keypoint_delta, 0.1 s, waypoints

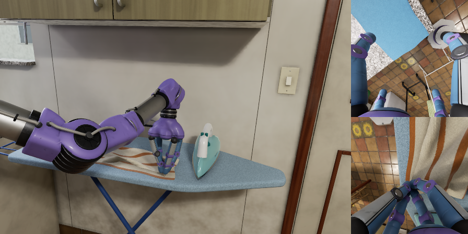R -30 429 770, -6 97 -23, 87 17 46, 0, tips 0 -6 182, 12 0 180, -1 12 182, -10 2 184. L -1113 146 858, 0 100 0, 99 0 -12, 195, tips 0 110 179, 110 0 179, 0 -110 179, -110 0 179. Camera 1345, 1 30 96, 100 -3 0

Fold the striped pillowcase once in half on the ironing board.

R499502492501500499500500500t500523487i472501482m501469479r535497479 L500500500500501500500500500
